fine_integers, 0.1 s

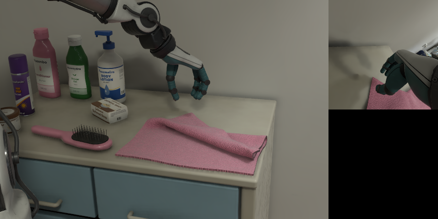R 935 -206 900, 0 0 -100, 61 -79 0, 35, tips 15 22 124, 21 71 125, 4 71 126, -13 72 122. Camera -104 -496 1305, 88 29 -38, 30 -95 -4
93505,-20600,90010,29715,10130,65,3469,1524,2171,12444,2091,7143,12511,388,7136,12562,-1269,7162,12171

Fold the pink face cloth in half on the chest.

93445,-20687,89486,29741,10068,54,3486,1523,2188,12386,2125,7143,12483,393,7192,12579,-1199,7120,12200
